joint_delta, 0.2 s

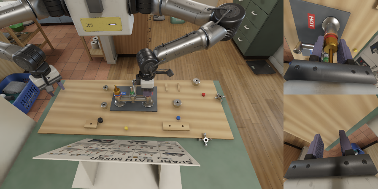R joints 93 46 -102 124 -94 80 -151, 417 -177 1019, 0 0 -100, 76 -65 0, 40. L joints 88 57 -106 129 78 -77 164, 386 240 973, 0 0 -100, 100 1 0, 34. Torso joints 383. Base. Camera 816 253 1485, -62 -6 -78, -4 100 -5

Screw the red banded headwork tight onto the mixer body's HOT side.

L499500500500499501500494 B500500500
